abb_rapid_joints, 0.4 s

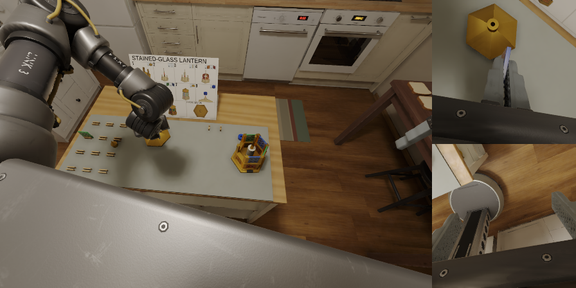R joints -26 135 30 127 -60 28 157, 404 -378 433, 0 0 -100, 0 -100 0, 110. L joints 97 30 -138 131 -78 -46 52, 448 352 188, 44 32 -84, 58 -81 0, 4. Torso joints 871. Base. Head 15 59. Camera 116 17 751, 49 13 -86, 26 -97 0
T_ROB_R: MoveAbsJ [-25.7,135.2,29.7,127.3,-60.4,28.1,156.8], vmax, fine, tool0;
T_ROB_R: g_MoveTo 110.0;
T_ROB_L: MoveAbsJ [97.2,29.6,-137.7,131.0,-77.7,-45.9,52.1], vmax, fine, tool0;
T_ROB_L: g_MoveTo 3.9;
Set_torso [871.0];
Set_base [0.0,0.0,0.0];
Set_head [14.9,59.2];

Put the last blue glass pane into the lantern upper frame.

T_ROB_R: MoveAbsJ [-26.0,135.2,29.8,127.4,-60.3,27.8,157.0], vmax, fine, tool0;
T_ROB_L: MoveAbsJ [98.7,17.2,-135.4,131.4,-73.7,-46.4,43.9], vmax, fine, tool0;
T_ROB_L: g_MoveTo 0.0;
Set_torso [873.2];
Set_head [14.8,59.2];
